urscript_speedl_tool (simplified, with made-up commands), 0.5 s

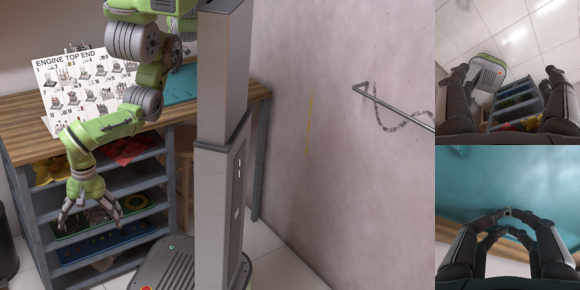R -198 959 2159, -12 99 6, -49 0 -87, 11, tips 19 -13 147, 18 14 147, -18 8 147, -18 -9 147. L -312 857 954, 0 100 0, -100 0 -5, 126, tips 18 74 147, 18 -74 147, -18 -74 147, -18 74 147. Base. Camera 1782, 1 54 84, 100 -2 0

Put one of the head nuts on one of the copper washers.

right: speedl(in_tool([-0.004, -0.001, -0.029, 0.00, 0.00, 0.00]), a=5)
right: rq_move(255)
right: set_thumb([0.000, 0.031, -0.013])
right: set_index([0.000, -0.043, -0.018])
right: set_middle([0.000, -0.034, -0.020])
right: set_ring([0.000, 0.034, -0.018])
left: speedl(in_tool([0.000, 0.000, 0.000, 0.00, 0.00, 0.00]), a=5)
left: rq_move(0)
left: set_thumb([0.000, 0.000, 0.000])
left: set_index([0.000, 0.000, 0.000])
left: set_middle([0.000, 0.000, 0.000])
left: set_ring([0.000, 0.000, 0.000])
set_base([0.000, 0.000, 0.000])
